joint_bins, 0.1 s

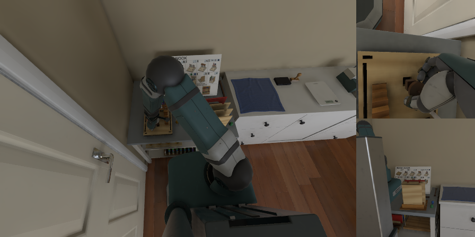R joints -41 50 112 5 -97, 437 279 831, 58 -29 -76, -49 63 -61, 22, tips 13 31 124, 22 67 96, 5 68 102. Torso joints 718. Base. Head -3 61. Camera 5 169 1651, 48 -3 -88, -6 -100 0

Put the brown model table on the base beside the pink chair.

128 130 127 127 128 19 128 128 128 128 128 128 128 128 128 128 128 128 128 128 128
